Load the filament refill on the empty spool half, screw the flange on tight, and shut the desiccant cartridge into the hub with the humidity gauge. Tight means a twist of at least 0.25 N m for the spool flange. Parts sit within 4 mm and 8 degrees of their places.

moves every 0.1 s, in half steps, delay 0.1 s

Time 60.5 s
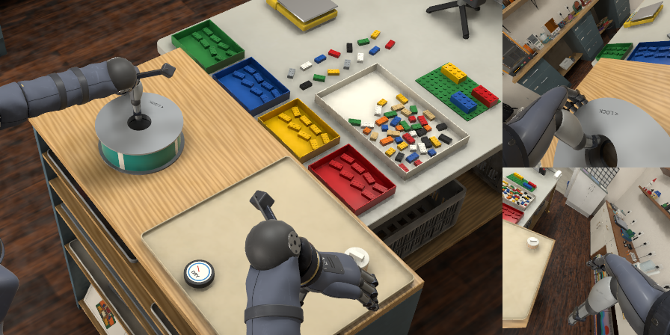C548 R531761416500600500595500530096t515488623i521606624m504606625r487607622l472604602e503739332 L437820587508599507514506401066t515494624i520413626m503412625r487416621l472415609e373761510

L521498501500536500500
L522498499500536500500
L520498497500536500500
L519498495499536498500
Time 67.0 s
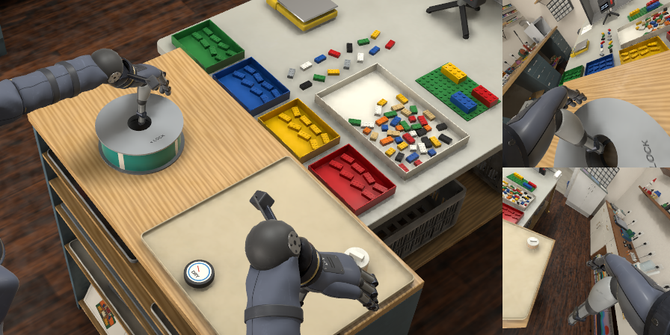C548 R531761416500600500595500530096t515488623i521606624m504606625r487607622l472604602e503739332 L446820586510599501457505410092t515507624i521400626m504400625r487400621l473403606e372761510

L482498506500462500500
L481498505501462502500
L481498502501462502500
L481500502500464500500
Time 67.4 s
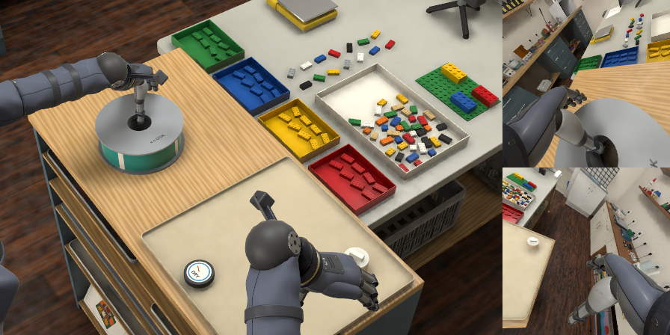C548 R531761416500600500595500530096t515488623i521606624m504606625r487607622l472604602e503739332 L442820588509600504484505401092t515507624i521400626m504400625r487400621l473403606e372760510

L480500500500464500500
L480500497500462500500
L481500495500462500500
L482500493500464500500
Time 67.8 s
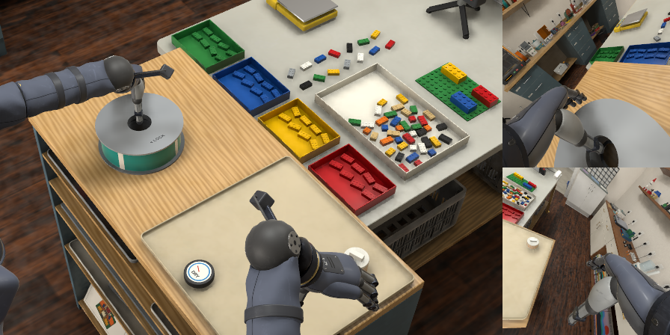C548 R531761416500600500595500530096t515488623i521606624m504606625r487607622l472604602e503739332 L437820588508599507512506401092t515507624i521400626m504400625r487400621l473403606e373761510

L482500493500464500500
L481500492500462500500
L483500491500462500500e516500505
L484500489498464501500
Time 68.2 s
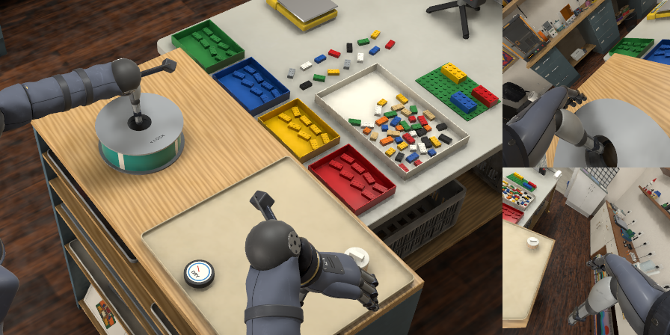C548 R531761416500600500595500530096t515488623i521606624m504606625r487607622l472604602e503739332 L433820586506599509539506408092t515507624i521400626m504400625r487400621l473402606e375762510

L483498488498464501500
L485502487500464500500
L487502490500466500500
L491500492498472501500t500498500m500501500r500502500l500499500
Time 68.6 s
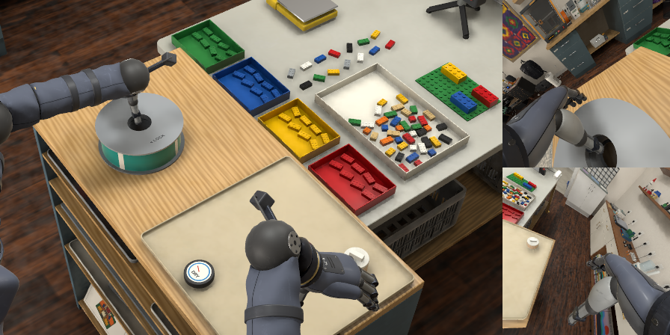C548 R531761416500600500595500530096t515488623i521606624m504606625r487607622l472604602e503739332 L430820584504599510562505422092t515507624i521400626m504400625r487400621l473402606e379763511

L494498492498480501500t500490502i500504501m500503500
L496498495500488500500t500497500i500501500m500501500
Lt500490502i500505501m500503501
L499500498t500502499i500498499m500501500
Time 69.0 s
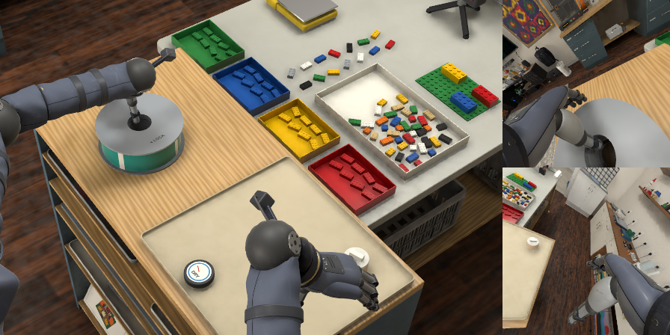C548 R531761416500600500595500530096t515488623i521606624m504606625r487607622l472604602e503739332 L428820583502599510574505433083t515501626i521403626m504402625r487402621l472401605e382764511

Lt500495500i500502500m500503500r500505500l500504502
Lt500503498i500501499m500504500r500506500l500502501
L500500500t500500499i500503500m500505500r500506500l500502501
Lt500500499i500503499m500505500r500506500l500504502
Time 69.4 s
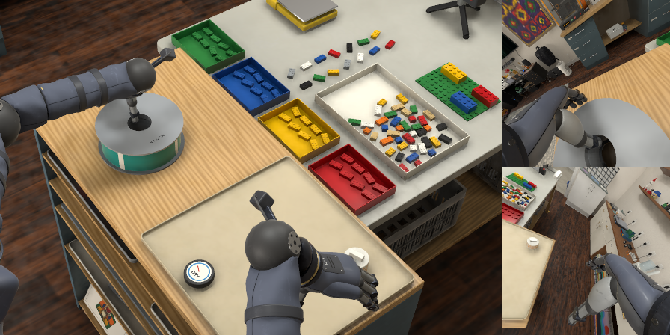C548 R531761416500600500595500530096t515488623i521606624m504606625r487607622l472604602e503739332 L428820582502599510574505433078t515498625i521404626m504405625r487406621l472404606e382764511

Lt500496500i500503500m500505500r500506500
Lt500496500i500504500m500505500r500506500l500504502
Lt500496500i500505500m500505500r500506500l500503501
Lt500496500m500501500r500505500l500504501
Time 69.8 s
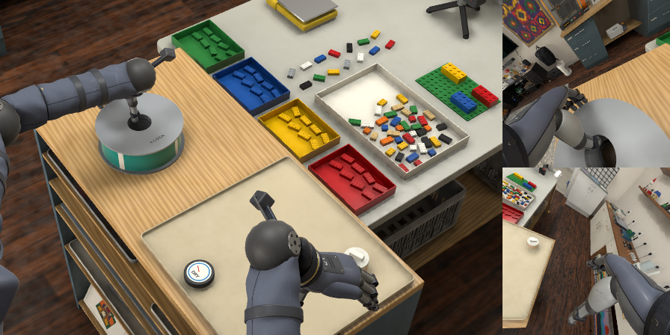C548 R531761416500600500595500530096t515488623i521606624m504606625r487607622l472604602e503739332 L428820583502599510574505433071t515496625i520408626m504411626r487413621l472408608e382764511

Lt500501500i501504500m500499500r500500501l500504500
Lt500495500i500502500m500502499r500501500l500503500
Lt500485499i500506500m500505499r500502500l499500499
Lt501476498i500511500m500507499l499498498
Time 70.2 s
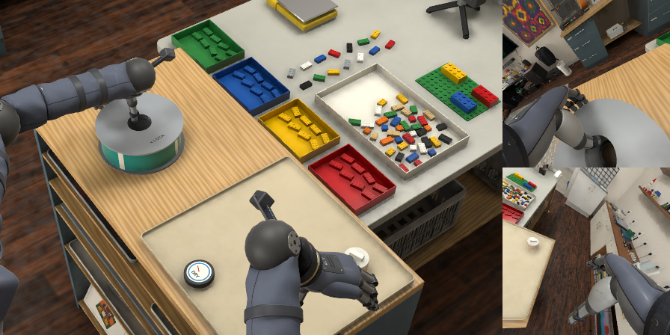C548 R531761416500600500595500530096t515488623i521606624m504606625r487607622l472604602e503739332 L428820583502599510574505433069t516496624i521411625m504412625r487414622l473417611e382764511

Lt501476498i500512500r501504500
Lt501476498i500514500m500509500l500500498
L501500502500504500500
L502500503500508500500m500509499r500504500l500501500
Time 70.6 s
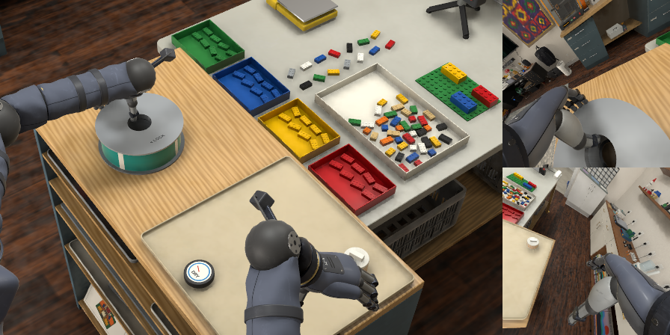C548 R531761416500600500595500530096t515488623i521606624m504606625r487607622l472604602e503739332 L428820582502599510574505433065t515493624i521412625m504413625r488414622l473416609e382764511

L504500505500512500500
L506500505500516500500
L509500508500524500500
L513500510500528500500
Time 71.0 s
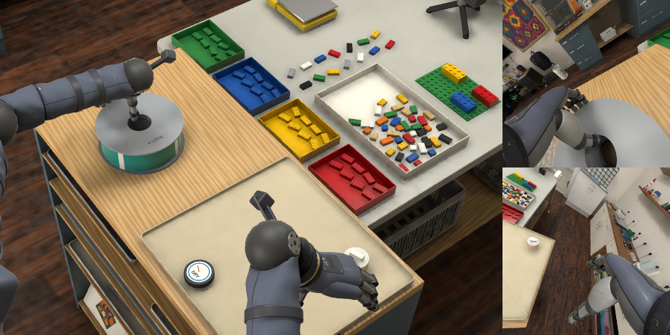C548 R531761416500600500595500530096t515488623i521606624m504606625r487607622l472604602e503739332 L429820583503599510568505427065t516493624i521412626m504414625r487414622l473417609e381763511

L516500511500532500500
L516500511500534500500
L517500509502534499500
L516500508502534499500
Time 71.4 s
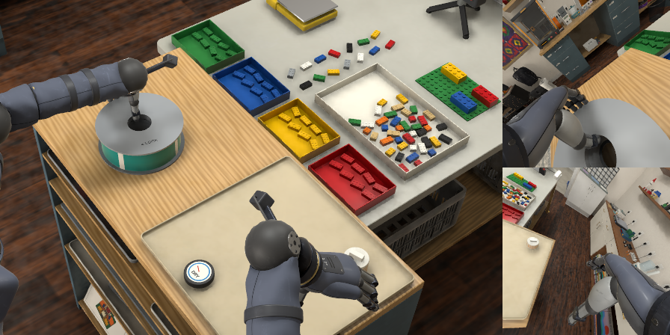C548 R531761416500600500595500530096t515488623i521606624m504606625r487607622l472604602e503739332 L432820586505600508549505413065t515493624i521413626m504414625r487415622l473417609e378763511

L515500506500534500500
L515500506500534500500
L516500505500534500500
L518500504500532500500
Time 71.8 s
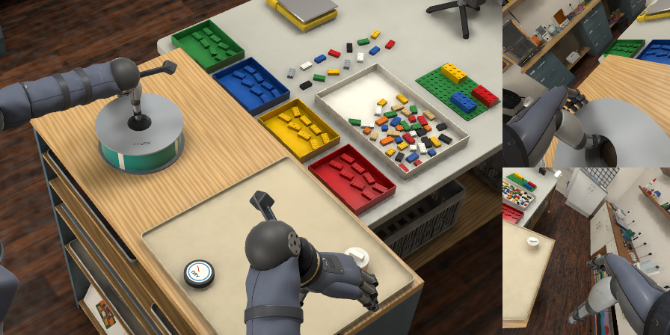C548 R531761416500600500595500530096t515488623i521606624m504606625r487607622l472604602e503739332 L435820587507600507525505403065t516493624i521413626m504414625r487415622l473417609e375761510

L518500504502532499500
L520500503502534499500
L518500501500534500500
L518500501500534500500
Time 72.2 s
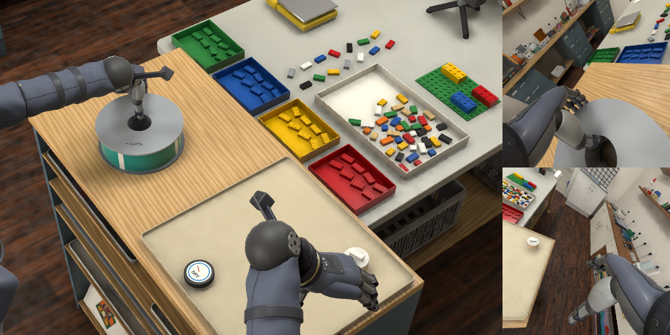C548 R531761416500600500595500530096t515488623i521606624m504606625r487607622l472604602e503739332 L439820588508599505500505400065t516494624i521413626m504414625r487415622l473417609e373761510

L517500499502534499500
L519498498502534499500
L518500497500532500500
L518500497500530500500
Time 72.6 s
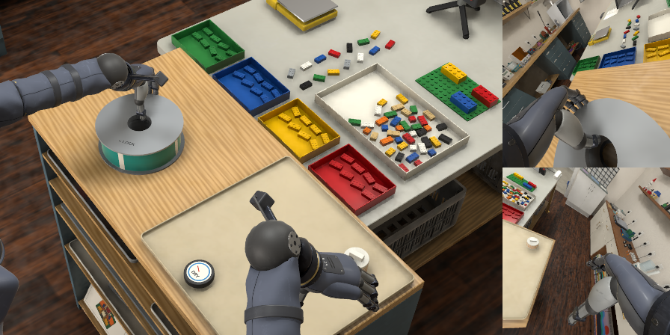C548 R531761416500600500595500530096t515488623i521606624m504606625r487607622l472604602e503739332 L443820587510599503475505403065t516494625i521413626m504414625r487415622l473417609e372760510

L515500496500526500500
L513500497500520500500
L509500498500514500500
L506500498502510499500
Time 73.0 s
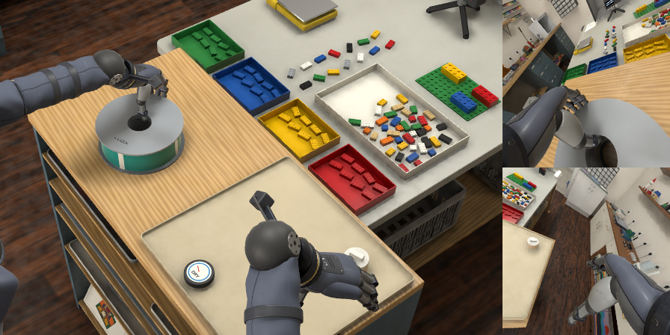C548 R531761416500600500595500530096t515488623i521606624m504606625r487607622l472604602e503739332 L446820586509600501457505410065t516494625i521413626m504414625r488415622l473417609e373761510

hold
hold
L503500500499502498500
L503500500500504500500
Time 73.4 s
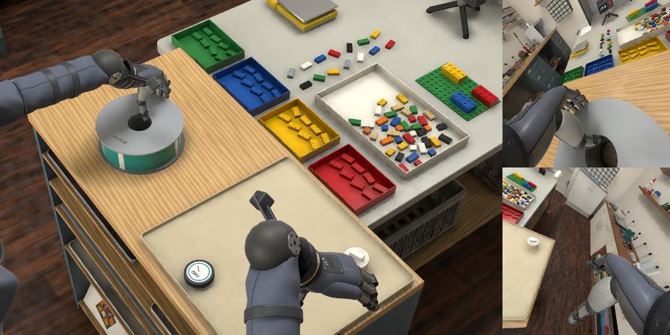C548 R531761416500600500595500530096t515488623i521606624m504606625r487607622l472604602e503739332 L447820586510600501453506412065t516494625i521413626m504414625r488415622l473417609e373761510

L504500499500508500500
L507500500500510500500
L507500500500512500500
L508500497500512500500
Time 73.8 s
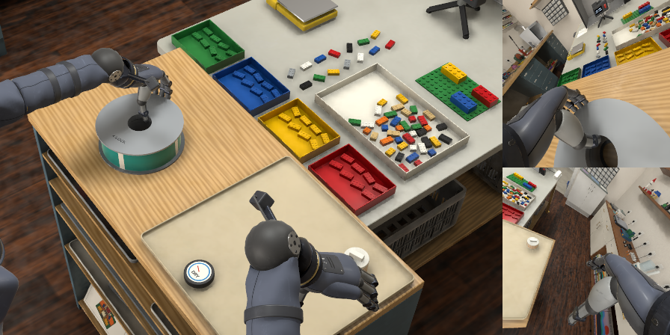C548 R531761416500600500595500530096t515488623i521606624m504606625r487607622l472604602e503739332 L448820586510600500448505415065t516494625i521413626m504414625r488416622l473417609e373761510

L508500497500512500500t499474497i499512499m501506499r500503500
L506500498500512500500
L505500496502512499500
L505500496502512499500
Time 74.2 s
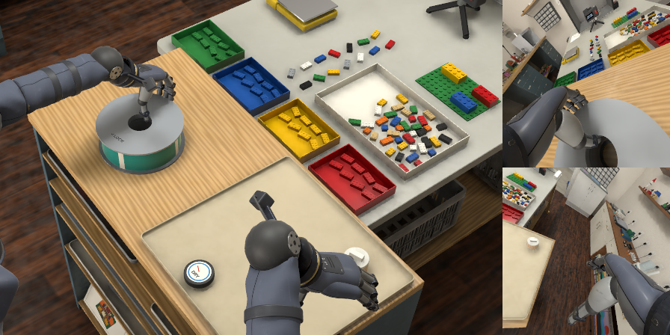C548 R531761416500600500595500530096t515488623i521606624m504606625r487607622l472604602e503739332 L449820585509600499441505420065t516494625i520413625m505414625r487416622l473417609e374762510

L503500498500508500500
L503500500500506500500
L503500500
hold
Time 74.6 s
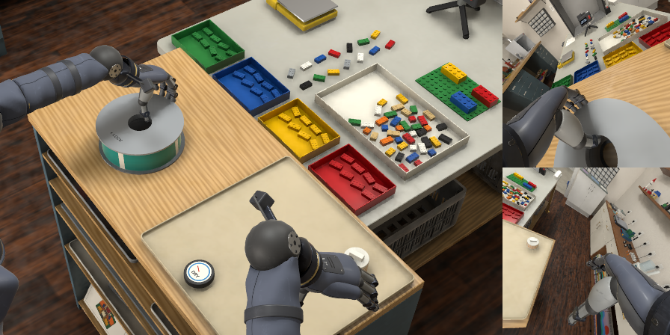C548 R531761416500600500595500530096t515488623i521606624m504606625r487607622l472604602e503739332 L450820584510600499436505424065t516494624i520413625m505414625r487416622l473417609e374762510

L500500500
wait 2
L502500499500502500500
L503500498500506500500
L506500495500512500500
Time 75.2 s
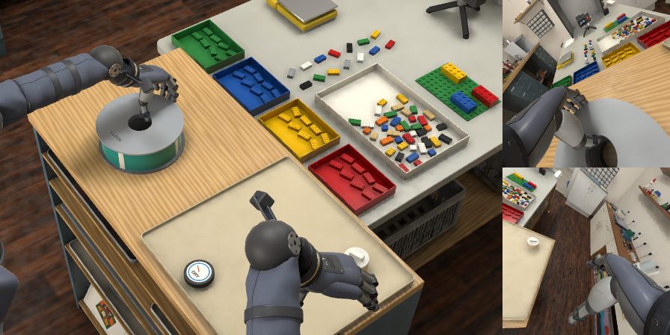C548 R531761416500600500595500530096t515488623i521606624m504606625r487607622l472604602e503739332 L450820584509600499435505425065t516494624i520413625m505414625r487416622l473417609e374762510

L508500494500516500500
L507500492500518500500
L507500492499520498500
L507500490499520498500
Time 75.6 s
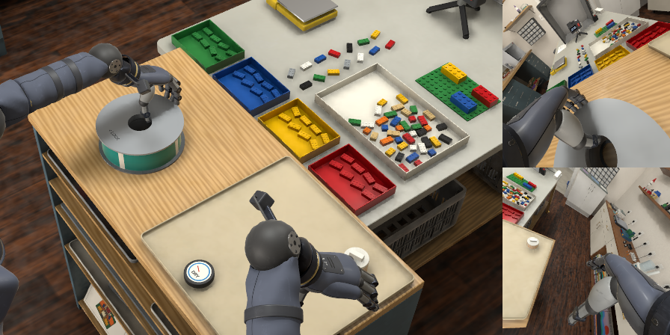C548 R531761416500600500595500530096t515488623i521606624m504606625r487607622l472604602e503739332 L451820583509600497426505433065t516494624i520413625m505414625r487415622l473417609e375762510

L507500490500520500500
L507500492500520500500
L505500494502518499500
L504500495502512499500
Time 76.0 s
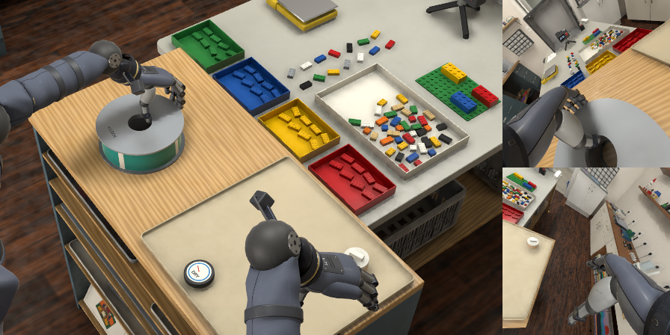C548 R531761416500600500595500530096t515488623i521606624m504606625r487607622l472604602e503739332 L453820581509600496417505444065t516494624i520413625m505414625r487415622l473417609e377764511

L503498498500508500500
hold
L502500499500502500500
hold
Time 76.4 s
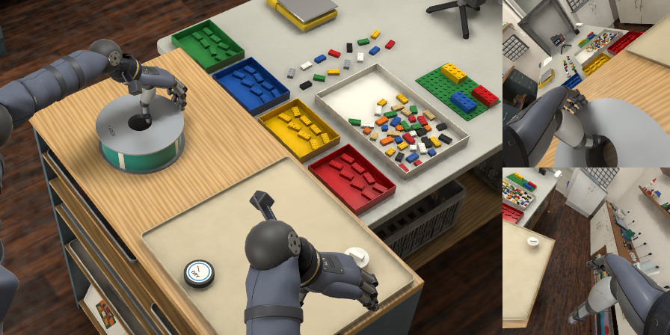C548 R531761416500600500595500530096t515488623i521606624m504606625r487607622l472604602e503739332 L453820580509600495414505449065t516494624i520413625m505414625r487415622l473417609e378764511

hold
L502500499500504500500
L503500498500506500500
L504498495500510500500
